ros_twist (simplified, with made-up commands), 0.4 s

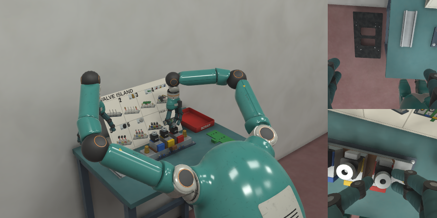R 529 -98 130, 0 0 -100, 27 -96 0, 28, tips 0 -23 145, 12 22 146, -12 22 147. L 470 346 261, 0 0 -100, 0 -100 0, 126, tips 0 75 145, 12 -74 147, -12 -74 147. Base. Camera -750 920 1007, 72 -54 -44, -61 -79 -3

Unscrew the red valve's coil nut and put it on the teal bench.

right_twist: {linear: {x: 0.000, y: 0.000, z: 0.000}, angular: {x: 0.00, y: 0.00, z: -0.34}}
right_gripper: {position: 0.027}
right_thumb: {thumb_x: 0.000, thumb_y: 0.000, thumb_z: 0.000}
right_index: {index_x: 0.000, index_y: 0.000, index_z: 0.000}
right_middle: {middle_x: 0.000, middle_y: 0.000, middle_z: 0.000}
left_twist: {linear: {x: 0.000, y: 0.000, z: 0.000}, angular: {x: 0.00, y: 0.00, z: 0.00}}
left_gripper: {position: 0.126}
left_thumb: {thumb_x: 0.000, thumb_y: 0.000, thumb_z: 0.000}
left_index: {index_x: 0.000, index_y: 0.000, index_z: 0.000}
left_middle: {middle_x: 0.000, middle_y: 0.000, middle_z: 0.000}
cmd_vel: {linear: {x: 0.000, y: 0.000}, angular: {z: 0.000}}
